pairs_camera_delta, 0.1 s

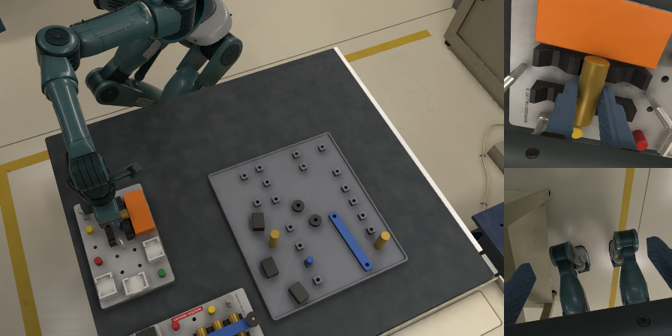R -634 -373 1122, -4 50 86, -63 -68 37, 110. L -318 113 1062, -4 50 86, 41 80 -45, 21. Base. Camera 1034, 4 -50 -86

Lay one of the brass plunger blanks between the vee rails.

R: position x=+0 y=+0 z=+0 | L: rotation rx=+0.1 ry=+0.1 rz=+0.0 grip=+15 | base forward=+0 left=+0 turn_left=+0.0
